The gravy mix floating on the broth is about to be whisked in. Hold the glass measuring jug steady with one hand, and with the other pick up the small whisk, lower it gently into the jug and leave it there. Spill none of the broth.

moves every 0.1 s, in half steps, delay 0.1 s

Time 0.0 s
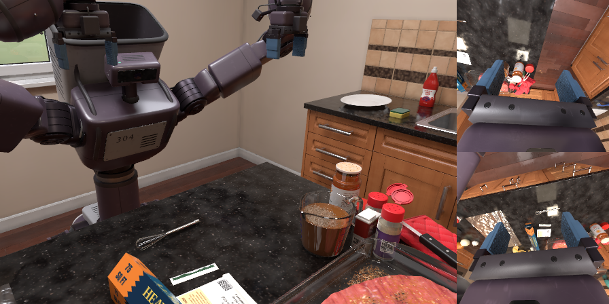C522 R420531445500600500576500565094e363528396 L538531492499600500576501565094e543525568

hold
R504506499500504500500 L502502498500496500500
R510514498500508500500 L503504493500488500500
R523530493500516500500 L507510482498474498500e508508486
R537548489500526500500 L513516473496458499500e514516477
R552568484500538500500 L519522462494440499500e513516475
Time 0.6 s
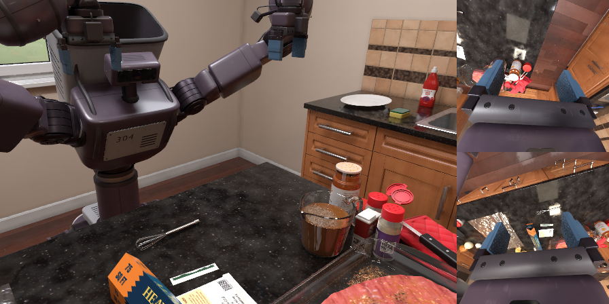C522 R425537444500600500583500556094e364530395 L539533489500600498564501577094e544527566

R564586481500548500460 L523526453494424499500e505502475
R571596480500554500460 L524528446492412500500
R575602479500556500460 L524530444490408500460
R578604481500558500500e544522487 L528534444490406500460
R579606478500558498460 L529536441490406502460e507506462
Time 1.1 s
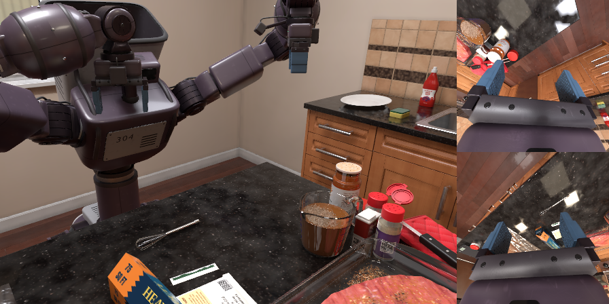C522 R442560439499600501599501513074e373535391 L545540476503600493496507600094e545527559

R579604478500560498460 L527536442491406504500
R579604478500560498470 L525534442491406506460
R581604478500560498500 L526536444491406506460
R579604478500558498500e562534494 L526536444491404506470e497496464
R577604479500558498500e565534498 L526536444489406508500e499494462
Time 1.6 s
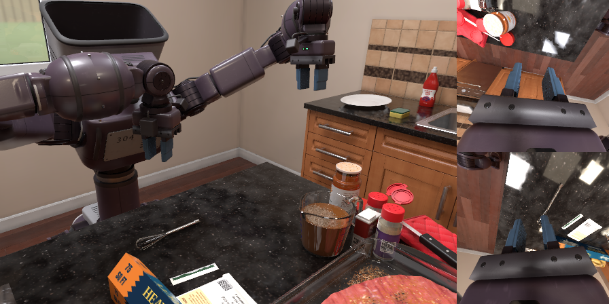C522 R460584434500600500595500467030e384542389 L551548463506599490430511570032e546528551

R577600479500558500500e565536499 L526536444489406508500e496496458
R570590480498552500500e561538500 L526538444492406510500e497500454
R560576482498544498500e551534502 L525538442494406509500e494502450
R542556488500532498500e535526503 L526538444494406511500e494502446
R529536492500522498500 L524538444494406511500
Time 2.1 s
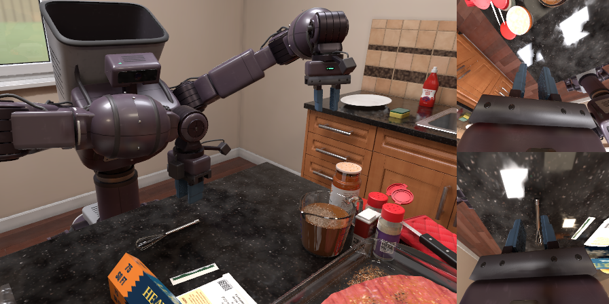C522 R477607429499600500572500430030e400551389 L558557448506599489400506496024e545528539

R516518497 L526542444494406511500
R508510498500504498500 L526544444496406511500
L526544444498404513500
L524542444498404513500e483512434
R498496500500500500500 L524540444498406513500
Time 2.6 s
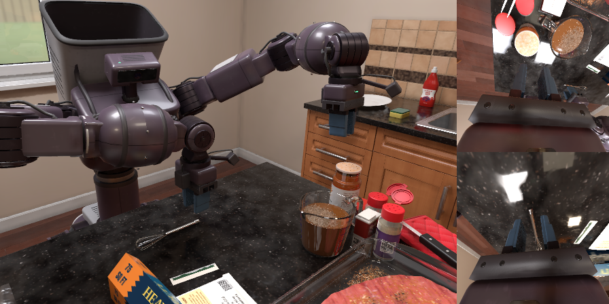C522 R480610428500600500566500425030e403554389 L565569433504600491442495418024e542531521

R498498500 L526542444500406512500
R500500500 L526544444502408512500
L524546446504410509500
L521538453504418507500
L517528462504432507500
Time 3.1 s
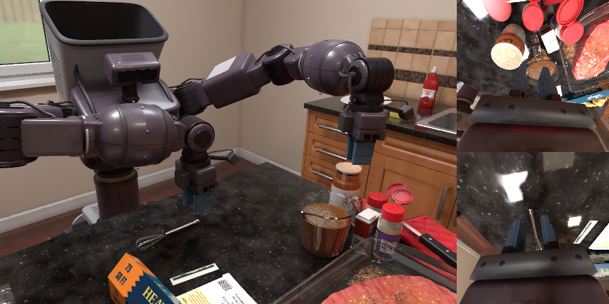C522 R480610428500600500566500425030e403553389 L571579420500600494517495402024e536540501

L513522471501450506500
L508518480501466504500
L504510489500482502500
L501502496500492500500
L500500500
